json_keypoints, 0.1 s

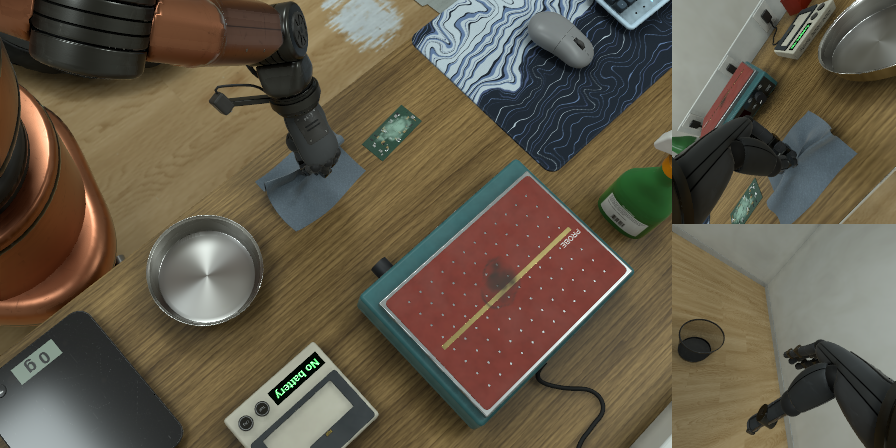R 536 16 993, 0 0 -100, 100 0 0, 81, tips 13 -10 103, 18 89 104, 3 90 105, -11 90 102. L 104 633 786, -4 -6 -100, -75 -66 7, 0, tips 10 -35 105, 14 -42 105, 3 -39 104, -11 -39 103. Camera 558 632 1775, -35 4 -93, -4 100 6
{"right": {"points": [536.5, 15.8, 1112.9, 486.2, 15.7, 993.0, 586.8, 15.8, 992.9], "thumb": [12.5, -10.3, 103.3], "index": [17.8, 89.0, 104.3], "middle": [3.3, 89.6, 105.3], "ring": [-10.6, 89.9, 102.2]}, "left": {"points": [108.1, 640.3, 906.1, 96.3, 626.7, 787.1, 111.3, 639.9, 785.8], "thumb": [10.1, -35.1, 104.5], "index": [14.4, -41.8, 105.1], "middle": [2.7, -39.2, 104.4], "ring": [-10.5, -38.6, 102.6]}}

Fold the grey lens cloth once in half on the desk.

{"right": {"points": [536.5, 15.8, 1112.9, 486.2, 15.8, 992.9, 586.8, 15.8, 992.8]}, "left": {"points": [106.6, 639.7, 904.8, 95.7, 626.4, 785.6, 110.7, 639.6, 784.4], "thumb": [14.1, -48.1, 99.5], "index": [16.4, -33.8, 102.1], "middle": [3.7, -40.2, 104.4], "ring": [-11.5, -42.6, 103.6]}}
